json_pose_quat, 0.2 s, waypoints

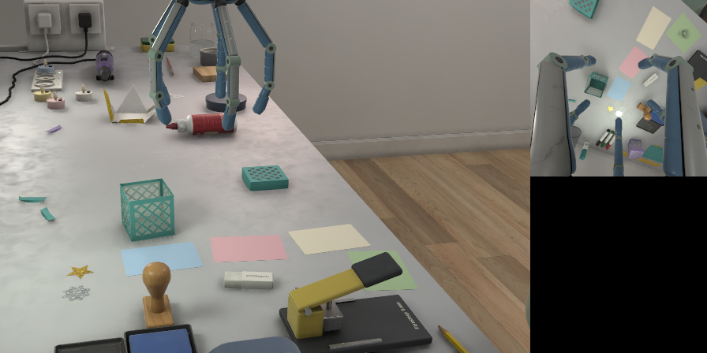R 563 88 947, 0 1 -100, -36 93 1, 124, tips 0 -73 192, 62 -20 192, 39 53 192, -38 53 192, -62 -20 192. Camera 71 791 1212, 46 -80 -39, -86 -51 3
{"arm": {"position": [0.563, 0.088, 0.947], "rotation": [0.000, 0.181, -0.983, -0.003], "gripper": 0.124, "thumb": [0.000, -0.073, 0.192], "index": [0.062, -0.020, 0.192], "middle": [0.039, 0.053, 0.192], "ring": [-0.038, 0.053, 0.192], "little": [-0.062, -0.020, 0.192]}}

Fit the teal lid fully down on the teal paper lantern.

{"arm": {"position": [0.565, 0.038, 0.933], "rotation": [-0.003, 0.232, -0.973, 0.000], "gripper": 0.116, "thumb": [0.000, -0.064, 0.192], "index": [0.059, -0.019, 0.192], "middle": [0.037, 0.050, 0.192], "ring": [-0.036, 0.051, 0.192], "little": [-0.059, -0.019, 0.192]}}
